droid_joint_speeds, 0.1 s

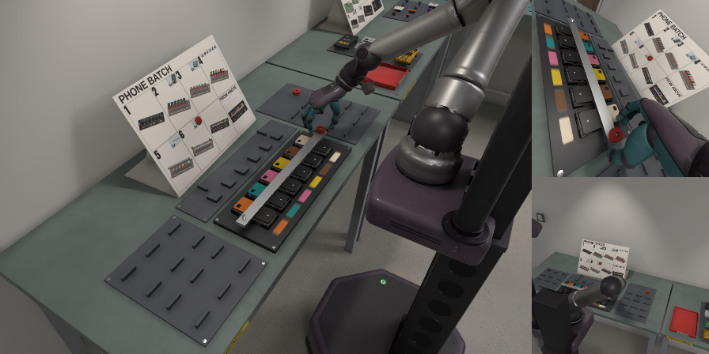R joints 97 47 70 126 -18 26 -63, 384 -120 51, 0 -1 -100, 76 64 0, 50, tips 15 15 125, 24 79 126, 7 80 125, -10 41 66, -21 39 59. Torso joints 680. Camera 5 819 737, 39 -64 -67, -85 -52 0

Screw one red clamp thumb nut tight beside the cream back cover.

[-0.28, 0.41, 0.10, -0.48, -0.23, 1.03, -0.80, 0.48, 0.000, 0.000, 0.000, 0.000, 0.000, 0.000, 0.000, 0.000, 0.000, 0.000, 0.000, 0.000, 0.000, 0.000, 0.000, 0.000]
